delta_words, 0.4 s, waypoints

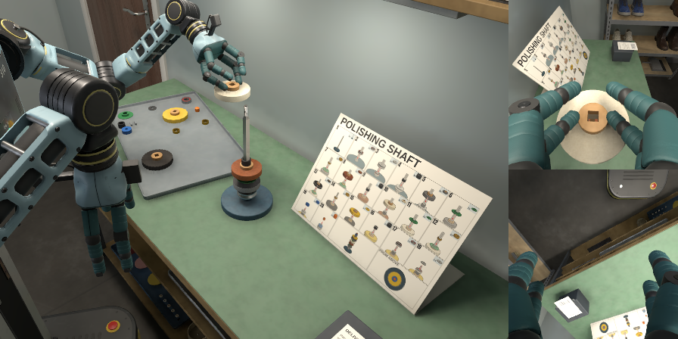R -208 459 452, 0 100 0, -20 0 98, 112, tips 19 -66 131, 19 66 131, -19 66 131, -19 -66 131. L -51 439 951, 59 50 -64, -73 0 -68, 25, tips 19 21 131, 19 -20 131, -19 -23 131, -19 23 132. Base. Camera 812, 0 60 80, 100 0 0

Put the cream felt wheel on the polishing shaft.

R right 1 near 1 L right 34 down 7 near 38 tipaway 0 close 1t500500500i500500500m500523492r500477492 B500500500
